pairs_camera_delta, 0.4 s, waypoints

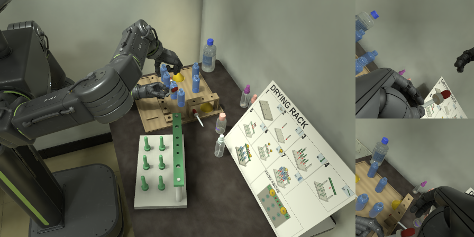R -37 -160 975, -4 65 76, 93 -25 27, 44, tips 13 11 105, 20 67 105, 6 68 105, -9 34 55, -18 33 50. L -51 -92 1063, 62 43 -66, -77 49 -41, 0, tips 13 -33 104, 19 -45 104, 5 -47 105, -9 -35 50, -18 -34 46. Base. Camera 875, -1 -67 -75

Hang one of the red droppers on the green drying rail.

R: position x=+42 y=+30 z=-6 rotation rx=+4.9 ry=-4.9 rz=+26.1 grip=+1 thumb thumb_x=+0 thumb_y=+0 thumb_z=+0 index index_x=+0 index_y=+0 index_z=+0 ring ring_x=+0 ring_y=+0 ring_z=-1 little little_x=+0 little_y=+0 little_z=-1 | L: position x=+0 y=+0 z=+0 grip=-1 thumb thumb_x=-1 thumb_y=-3 thumb_z=-1 index index_x=+0 index_y=+0 index_z=+0 middle middle_x=+0 middle_y=+2 middle_z=-1 ring ring_x=+0 ring_y=+0 ring_z=+0 little little_x=+0 little_y=+0 little_z=+0 | base forward=+0 left=+0 turn_left=+0.0
